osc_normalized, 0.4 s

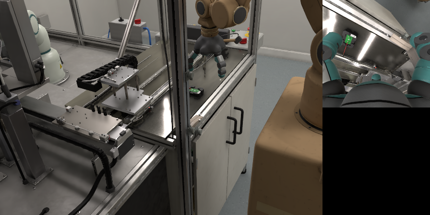R 457 -227 182, 0 -1 -100, 0 100 -1, 118, tips 0 -69 119, 60 35 119, -60 35 119. Camera 21 736 702, 48 -69 -55, -85 -53 -8

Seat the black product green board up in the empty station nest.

[0.399, -0.312, -0.331, 0.000, 0.000, 0.000, -0.78, 0.000, 0.000, 0.000, 0.000, 0.000, 0.000, 0.000, 0.000, 0.000]
